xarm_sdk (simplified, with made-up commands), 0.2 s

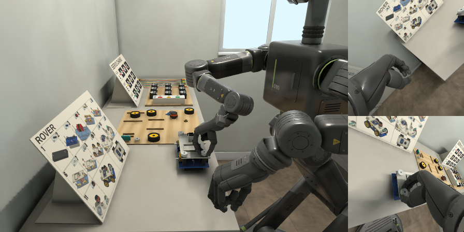R 373 32 84, 0 0 -100, 73 -68 0, 16, tips 15 30 124, 24 61 125, 6 61 125, -10 43 56, -22 41 51. L 429 383 151, 0 0 -100, -91 42 0, 5, tips 15 -37 124, 24 -56 125, 6 -57 125, -10 -40 66, -22 -39 60. Base. Camera 640 809 551, -18 -91 -38, -98 20 0
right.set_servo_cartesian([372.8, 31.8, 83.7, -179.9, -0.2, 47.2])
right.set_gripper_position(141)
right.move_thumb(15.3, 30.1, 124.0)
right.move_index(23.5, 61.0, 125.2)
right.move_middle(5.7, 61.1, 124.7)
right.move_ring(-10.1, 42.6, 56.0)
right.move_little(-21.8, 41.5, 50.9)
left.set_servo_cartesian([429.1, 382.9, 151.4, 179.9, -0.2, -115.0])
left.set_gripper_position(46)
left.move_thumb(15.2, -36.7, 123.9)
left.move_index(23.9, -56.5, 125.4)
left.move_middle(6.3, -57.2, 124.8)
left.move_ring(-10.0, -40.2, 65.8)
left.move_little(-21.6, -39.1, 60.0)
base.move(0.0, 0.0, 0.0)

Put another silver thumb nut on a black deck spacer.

right.set_servo_cartesian([371.6, 32.2, 84.7, -180.4, -0.1, 39.2])
right.set_gripper_position(12)
right.move_thumb(17.4, 42.0, 120.9)
right.move_index(22.3, 54.8, 122.9)
right.move_middle(5.5, 52.3, 120.9)
right.move_ring(-10.6, 42.2, 56.5)
right.move_little(-21.1, 40.6, 51.6)
left.set_servo_cartesian([428.8, 382.7, 151.1, 179.9, -0.1, -115.0])
left.set_gripper_position(47)
left.move_thumb(15.2, -36.0, 124.2)
left.move_index(23.8, -56.0, 125.0)
left.move_middle(5.6, -56.6, 125.1)
left.move_ring(-10.1, -40.0, 66.2)
left.move_little(-21.4, -39.2, 60.0)
base.move(0.0, 0.1, 0.0)
